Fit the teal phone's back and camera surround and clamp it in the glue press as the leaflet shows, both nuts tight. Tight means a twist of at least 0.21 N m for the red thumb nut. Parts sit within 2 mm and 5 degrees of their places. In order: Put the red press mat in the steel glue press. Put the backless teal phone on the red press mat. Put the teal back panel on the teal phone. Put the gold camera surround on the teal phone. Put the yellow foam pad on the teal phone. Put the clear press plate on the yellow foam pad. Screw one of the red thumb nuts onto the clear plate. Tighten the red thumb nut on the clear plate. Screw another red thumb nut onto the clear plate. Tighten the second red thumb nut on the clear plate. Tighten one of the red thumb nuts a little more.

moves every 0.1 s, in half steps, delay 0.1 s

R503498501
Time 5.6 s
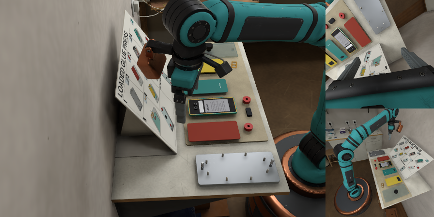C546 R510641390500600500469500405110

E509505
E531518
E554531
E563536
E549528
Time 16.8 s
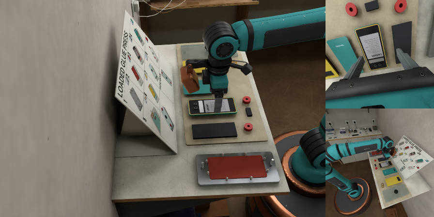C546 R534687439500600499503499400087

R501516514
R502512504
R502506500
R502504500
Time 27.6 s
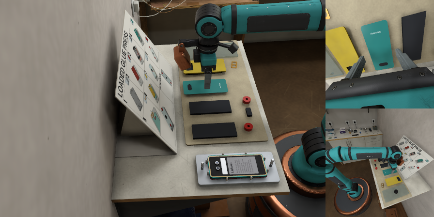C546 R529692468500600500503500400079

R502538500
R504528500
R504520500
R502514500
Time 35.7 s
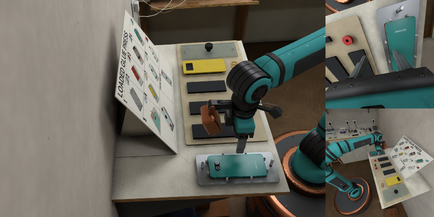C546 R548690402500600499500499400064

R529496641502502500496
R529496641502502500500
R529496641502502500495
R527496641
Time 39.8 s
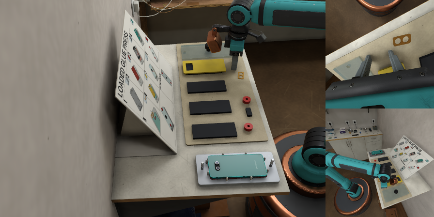C546 R561701499500600500480500402041

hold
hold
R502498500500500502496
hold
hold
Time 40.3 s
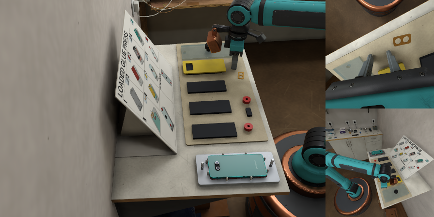C546 R561701499500600500480500402037

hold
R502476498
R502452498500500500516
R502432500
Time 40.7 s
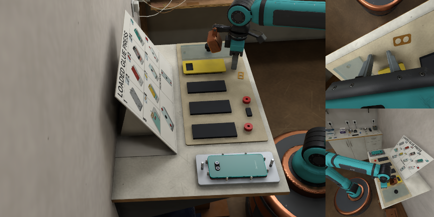C546 R561700499500600500480500402037

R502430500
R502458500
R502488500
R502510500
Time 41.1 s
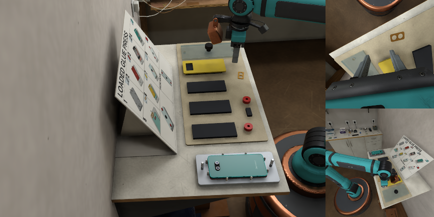C546 R561691499500600500480500402053

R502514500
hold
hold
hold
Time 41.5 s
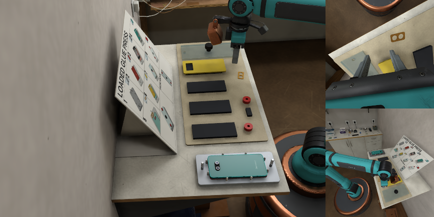C546 R561693499500600500480500402053

hold
R507500484
R514500469
R521500451500498500500
R527498442
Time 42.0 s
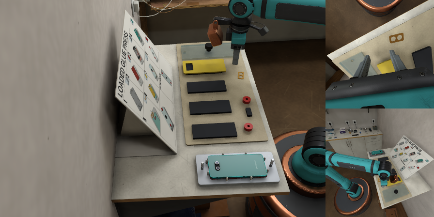C546 R561693496500600500480500402053

R525498443
R521498449
R518500461
R512500471
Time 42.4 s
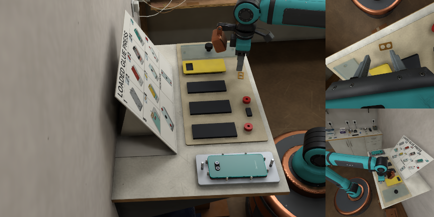C546 R564693487500600500480500402053

R509498479
R507498486
hold
hold
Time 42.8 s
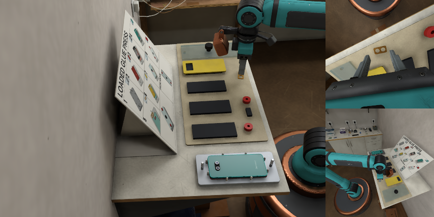C546 R564693483500600500480500402053

hold
hold
R502512500500500500497
R502528500500500500495
R502536500
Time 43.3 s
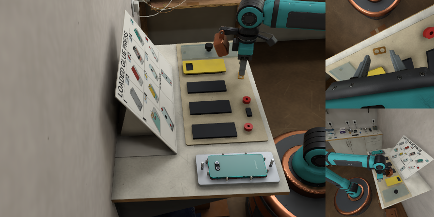C546 R565694483500600500480500402048

R502534500
R502526500
R502518500
R502512500
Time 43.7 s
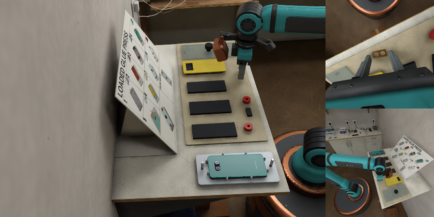C546 R564700483500600500480500402048

R502506500500500500503
hold
R502500500
R502498500500500500490
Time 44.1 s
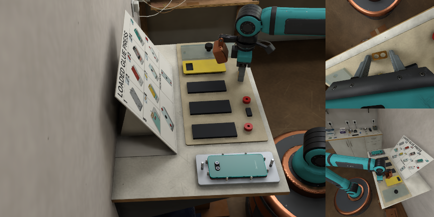C546 R565701483500600500480500402051

hold
hold
hold
R502498500500500500496
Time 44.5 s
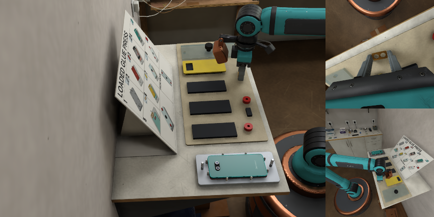C546 R565701483500600500480500402041

hold
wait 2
R502484500500500502496
R502470500
R502452500
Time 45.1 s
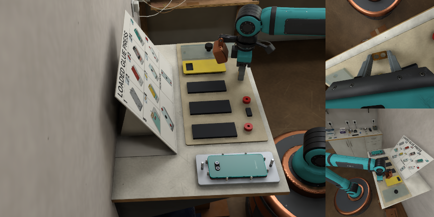C546 R565700483500600500480500402040

R502444500
R502448500
R502460498
R502476498
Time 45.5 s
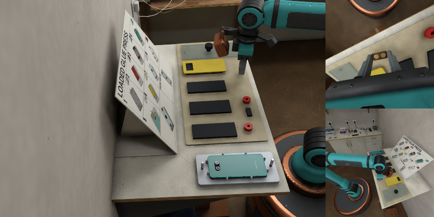C546 R565692483499600500480500402040

hold
hold
hold
R499498478500498500500
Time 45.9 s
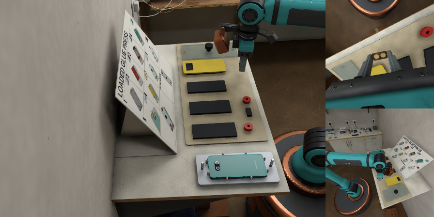C546 R564690483500600500480500402040

R493498452500496500500
R487498415500494500500
R482498385500490500500
R477498367500490500500
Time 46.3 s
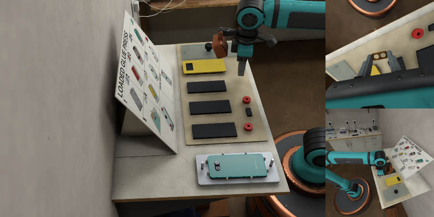C546 R561690472500600501483501401040

R473498359498488500500
R468498357498488500500
R468498355498488500500
R466498356498488500500
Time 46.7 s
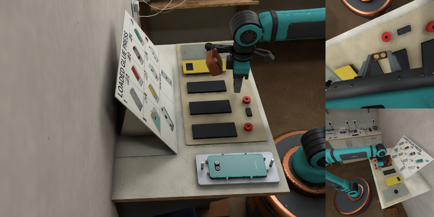C546 R554690450500600501490501400040

R462498358498488500500
R459498360496490500500
R457498360496490500500
R455498360498492500500
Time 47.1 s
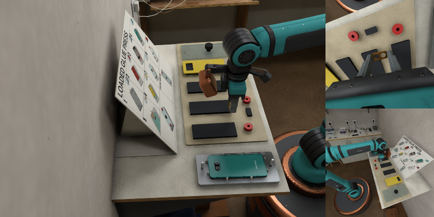C546 R546690428500600501496501400040

R455498360498494500500
R453498360
R451498362498498500500
R451498364498498500500
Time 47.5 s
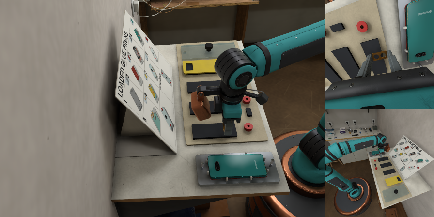C546 R539690405500600501499501400040

R451500368
R458504384498498500500
R465508406
R477514437
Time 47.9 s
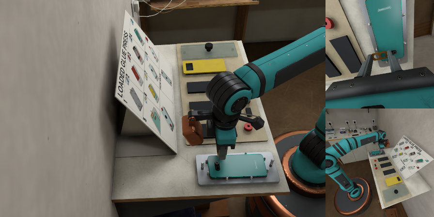C546 R532691385500600501500501400040

R486518465
R495520486
R500516496
hold
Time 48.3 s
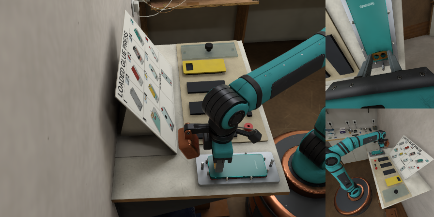C546 R531694380500600500500500400040

hold
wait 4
R502496504
hold
hold
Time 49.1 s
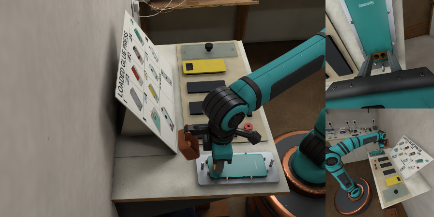C546 R530694380500600500500500400040

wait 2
R504502500
R504506500
R504508500
R502506502500500502515
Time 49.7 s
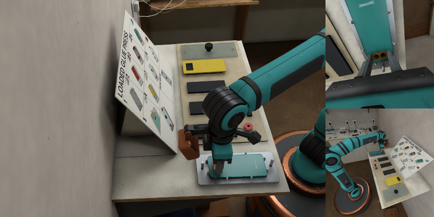C546 R531695380500600500500500400040

R502504502500500502506
hold
hold
hold
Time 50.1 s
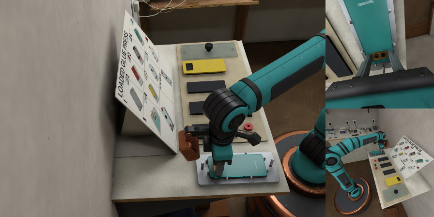C546 R531696380500600500500500400046

hold
R502480502
R504462508500500500504
R505450526
R507450550500498500511
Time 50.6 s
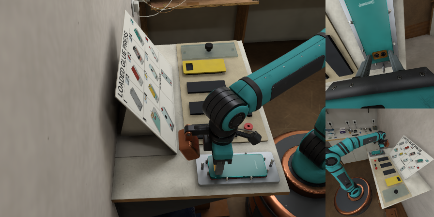C546 R531693381500600500500500400050

R506462584
R508476610500496500507
R511488630500496500500
R513492637500496500507
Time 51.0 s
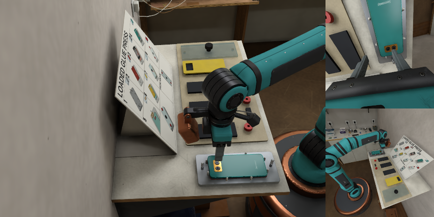C546 R530688394500600500502500400064

R513494639500496500500
R516496641502496500507
R516496641502494500500
R518496641502494500507
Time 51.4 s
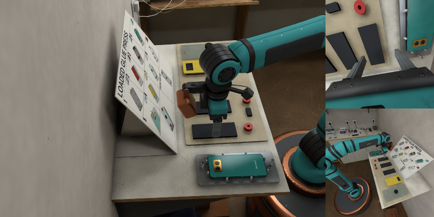C546 R531687417500600499504499400078

R518496641
R517496639502496500503
R518496641
R519496639
